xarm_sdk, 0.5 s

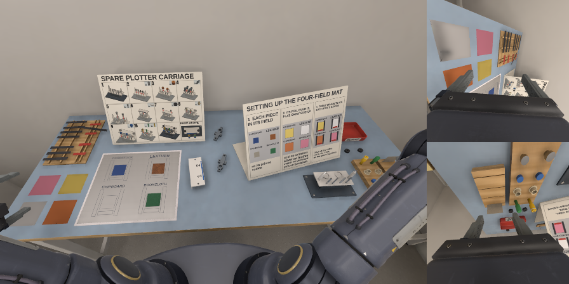R 396 -735 108, 53 1 -85, 2 100 2, 65. L 326 572 131, 82 0 -57, 57 0 82, 110. Base. Head -3 50. Camera 49 -5 665, 64 -3 -77, -5 -100 0
right.set_servo_cartesian([396.1, -735.3, 107.7, 178.7, 32.1, 178.1])
right.set_gripper_position(500)
left.set_servo_cartesian([325.7, 572.1, 130.6, 125.0, -0.3, 90.1])
left.set_gripper_position(850)
base.move(0.0, 0.0, 0.0)
head.move(-3.1, 49.9)

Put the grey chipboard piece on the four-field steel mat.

right.set_servo_cartesian([409.3, -745.2, 85.2, 180.0, 32.9, 179.3])
left.set_servo_cartesian([325.7, 572.3, 130.5, 124.9, -0.2, 90.1])
